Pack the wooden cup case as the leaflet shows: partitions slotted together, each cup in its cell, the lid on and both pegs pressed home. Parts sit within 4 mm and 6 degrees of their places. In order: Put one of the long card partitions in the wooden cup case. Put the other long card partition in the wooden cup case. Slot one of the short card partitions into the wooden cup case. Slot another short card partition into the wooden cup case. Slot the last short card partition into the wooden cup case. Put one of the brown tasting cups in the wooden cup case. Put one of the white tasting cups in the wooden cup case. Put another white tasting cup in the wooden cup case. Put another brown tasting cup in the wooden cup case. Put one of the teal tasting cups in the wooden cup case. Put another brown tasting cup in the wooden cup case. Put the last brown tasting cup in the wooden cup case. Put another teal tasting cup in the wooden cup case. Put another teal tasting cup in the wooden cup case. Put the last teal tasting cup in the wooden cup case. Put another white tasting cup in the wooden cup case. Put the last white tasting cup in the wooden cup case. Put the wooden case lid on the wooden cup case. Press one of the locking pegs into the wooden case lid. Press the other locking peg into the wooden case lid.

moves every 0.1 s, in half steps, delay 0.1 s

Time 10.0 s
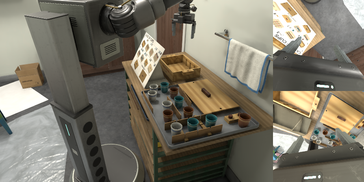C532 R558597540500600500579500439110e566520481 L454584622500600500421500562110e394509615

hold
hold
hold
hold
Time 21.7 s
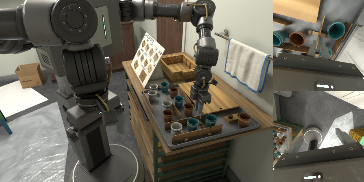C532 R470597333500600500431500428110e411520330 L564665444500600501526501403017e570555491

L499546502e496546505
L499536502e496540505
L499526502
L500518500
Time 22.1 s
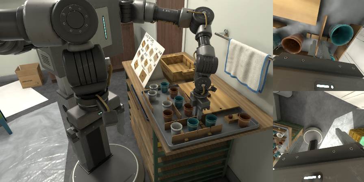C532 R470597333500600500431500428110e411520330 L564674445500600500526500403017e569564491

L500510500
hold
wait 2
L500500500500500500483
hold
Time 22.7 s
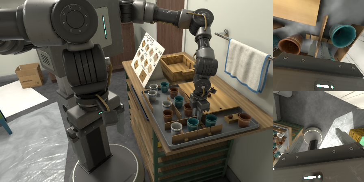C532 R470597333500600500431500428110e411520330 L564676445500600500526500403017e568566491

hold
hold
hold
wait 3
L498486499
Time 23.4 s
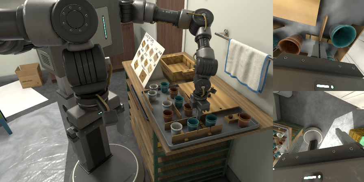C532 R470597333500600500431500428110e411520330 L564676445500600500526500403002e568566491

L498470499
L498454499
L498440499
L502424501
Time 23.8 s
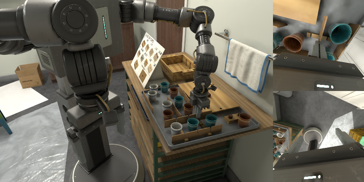C532 R470597333500600500431500428110e411520330 L563670444501600500526500403002e569562492

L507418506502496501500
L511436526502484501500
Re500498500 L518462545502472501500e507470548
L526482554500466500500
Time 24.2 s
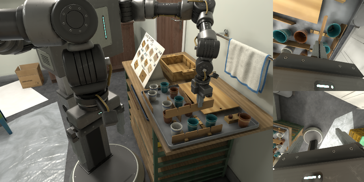C532 R470597333500600500431500428110e411520330 L565653448501600500533500406002e572551501

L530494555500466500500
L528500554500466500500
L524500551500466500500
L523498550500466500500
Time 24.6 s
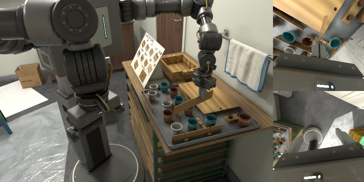C532 R470597333500600500431500428110e411520330 L571652458501600500554500416002e572551510

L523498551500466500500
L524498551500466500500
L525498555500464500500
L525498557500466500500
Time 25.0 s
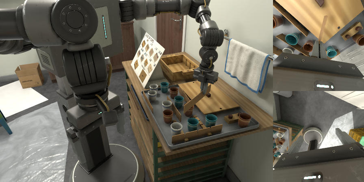C532 R470597333500600500431500428110e411520330 L576652469500600500574500432002e572551522

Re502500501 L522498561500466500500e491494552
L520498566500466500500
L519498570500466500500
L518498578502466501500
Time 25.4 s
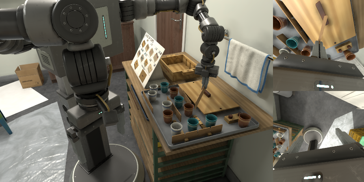C532 R470597333500600500431500428110e411520330 L581651483500600500589500454002e569550534

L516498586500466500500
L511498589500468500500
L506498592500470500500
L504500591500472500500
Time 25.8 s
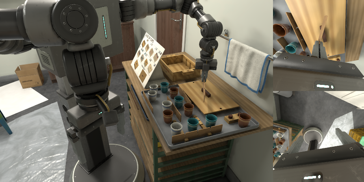C532 R470597333500600500431500427110e411520330 L584651501500600500598500478002e564551550

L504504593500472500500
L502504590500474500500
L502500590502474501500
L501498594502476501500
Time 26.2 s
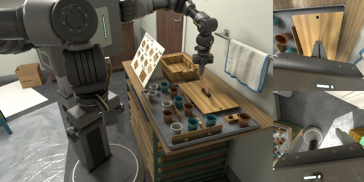C532 R470597333500600500431500428110e411520330 L585651521500600500600500499002e555552565

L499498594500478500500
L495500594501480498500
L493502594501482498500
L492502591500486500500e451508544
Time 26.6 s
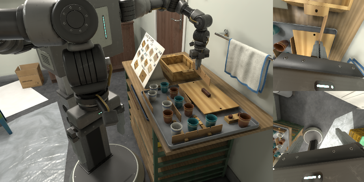C532 R470597333500600500431500428110e411520330 L585651542500600500599500516002e545552577

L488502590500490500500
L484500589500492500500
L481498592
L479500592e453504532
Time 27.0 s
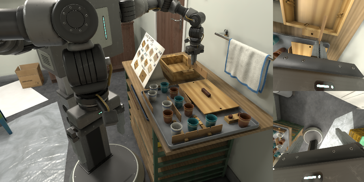C532 R470597333500600500431500427110e411520330 L582651561500600500597500524002e535553586

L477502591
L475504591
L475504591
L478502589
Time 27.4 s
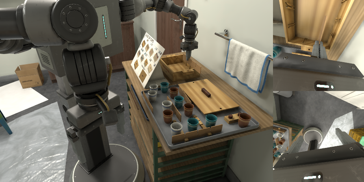C532 R470597333500600500431500428110e411519330 L576652584499600500597501525002e523553594

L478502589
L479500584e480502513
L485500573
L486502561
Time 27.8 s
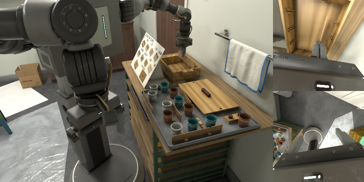C532 R470597333500600500431500428110e411520330 L572652600500600500597500525002e520552596

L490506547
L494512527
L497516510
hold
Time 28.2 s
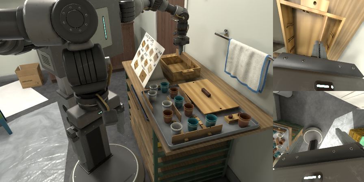C532 R470597333500600500431500427110e411520330 L570654611499600500597501525002e519553596

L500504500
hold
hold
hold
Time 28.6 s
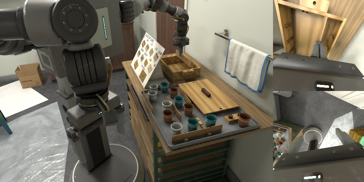C532 R470597333500600500431500428110e411520330 L570655611500600500597500525002e520553596

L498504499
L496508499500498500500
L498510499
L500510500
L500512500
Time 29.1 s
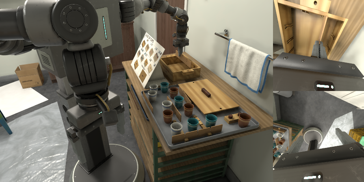C532 R470597333500600500431500428110e411520330 L570657611500600500597500526002e520554596

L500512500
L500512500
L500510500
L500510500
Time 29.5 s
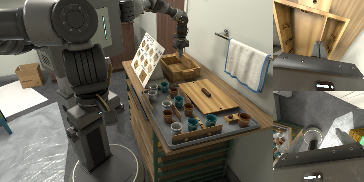C532 R470597333500600500431500428110e411520330 L570660611500600500597500526002e521555595

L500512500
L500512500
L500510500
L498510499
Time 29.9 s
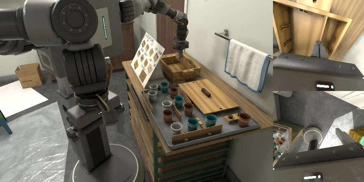C532 R470597333500600500431500428110e411520330 L570662611500600500597500526002e522556595

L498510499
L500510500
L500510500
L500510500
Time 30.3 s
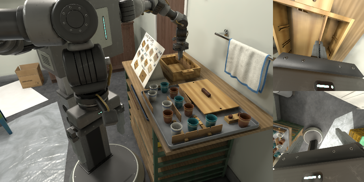C532 R470597333500600500431500428110e411520330 L570664611500600500597500526002e523557594

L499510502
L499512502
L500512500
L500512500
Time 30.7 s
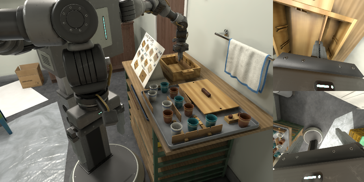C532 R470597333500600500431500428110e411520330 L570667611500600500597500526002e524559593

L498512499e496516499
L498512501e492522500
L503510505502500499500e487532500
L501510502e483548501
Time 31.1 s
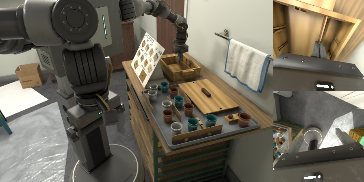C532 R470597333500600500431500428110e411519330 L570670611500600500597500526002e523562593

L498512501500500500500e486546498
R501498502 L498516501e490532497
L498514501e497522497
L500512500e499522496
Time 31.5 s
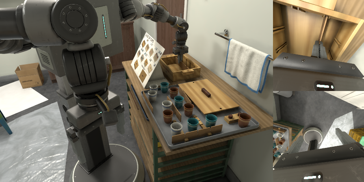C532 R470597333500600500431500428110e411519330 L570673611500600501597500525002e521571592

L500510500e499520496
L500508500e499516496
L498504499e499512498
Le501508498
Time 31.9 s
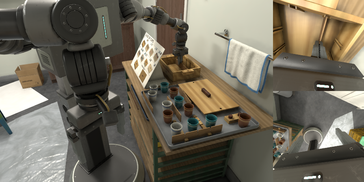C532 R470597333500600500431500427110e411519330 L570674611500600501597500525002e520574592

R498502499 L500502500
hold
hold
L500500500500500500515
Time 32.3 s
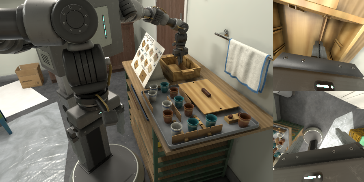C532 R470597333500600500431500428110e411519330 L570675611500600500597500525002e520575591

hold
hold
hold
hold
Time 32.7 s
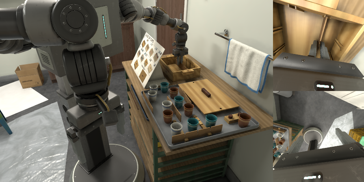C532 R470597333500600500431500428110e411519330 L570675611500600500597500525017e520575591

hold
hold
L500486500
L500470500
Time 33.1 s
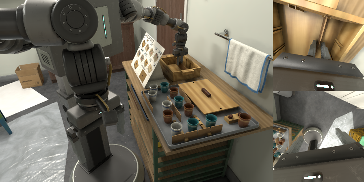C532 R470597333500600500431500428110e411519330 L570675611500600500597500525017e520575591

L498454501
L498442501
L500428494
L503424482
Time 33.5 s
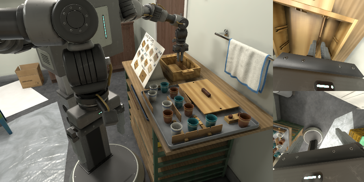C532 R470597333500600500431500428110e411519330 L570664611500600501597500526017e516567596

L510444453499504502500e497454510
L516472425499506502500e515452500
L521488408500508500500e523466494
L521494408500508500500
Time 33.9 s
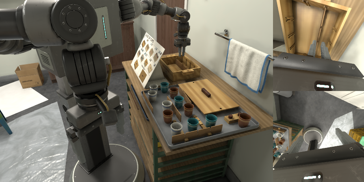C532 R470597333500600500431500428110e411520330 L572654602500600501597500523017e517560597

L520498410498508501500
L520498410498506501500
L518498410500506500500
L519496408500508500500
